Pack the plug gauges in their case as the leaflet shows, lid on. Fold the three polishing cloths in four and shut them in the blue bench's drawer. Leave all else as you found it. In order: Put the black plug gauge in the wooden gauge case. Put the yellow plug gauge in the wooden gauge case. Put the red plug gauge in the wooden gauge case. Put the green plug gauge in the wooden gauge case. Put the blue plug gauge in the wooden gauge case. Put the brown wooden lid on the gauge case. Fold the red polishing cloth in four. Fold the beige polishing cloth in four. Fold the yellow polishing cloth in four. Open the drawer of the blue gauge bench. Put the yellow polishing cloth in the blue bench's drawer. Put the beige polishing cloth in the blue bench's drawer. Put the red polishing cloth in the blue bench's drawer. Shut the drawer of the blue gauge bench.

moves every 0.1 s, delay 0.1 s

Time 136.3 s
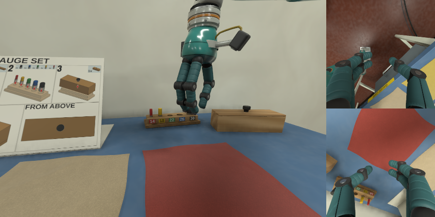C514 R522516319500600500430500428036t500473646i512526647m488526647e596452323 L405523195500600500429500570038t500528646i512473647m488473646e407491125 E454514

B499511488
B498514484
B498517481
B498520479
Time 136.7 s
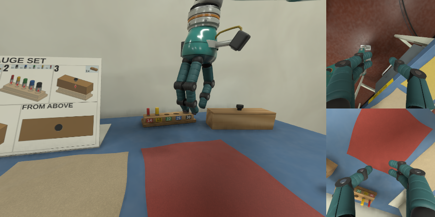C514 R522516319500600500430500428036t500473646i512526647m488526647e596452323 L405523195500600500429500570038t500528646i512473647m488473646e407491125 E454514

B498522477
B497524474
B497526471
B497529469
